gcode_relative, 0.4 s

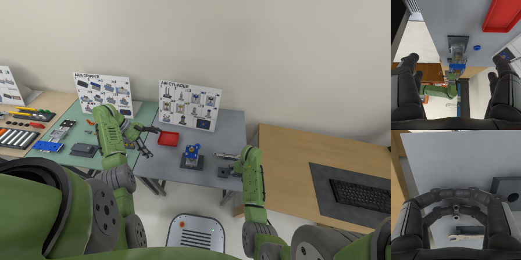R 423 -196 2, 1 0 -100, 0 100 0, 0, tips 18 -7 128, 18 4 128, -18 12 131, -18 -11 131. L 449 280 202, 0 -64 -76, 100 0 0, 126, tips 18 74 147, 18 -74 147, -18 -74 147, -18 74 147. Base. Camera 105 11 838, 58 8 -81, 14 -99 0

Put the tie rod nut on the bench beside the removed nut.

T1 G91 G1 X0.0 Y0.0 Z0.0 A0.0 B0.0 C0.0 S14.6
T1 M100 (thumb) 0.0 -4.4 1.9
T1 M100 (index) 0.0 6.8 2.9
T1 M100 (middle) 0.0 8.0 3.1
T1 M100 (ring) 0.0 -8.5 3.2
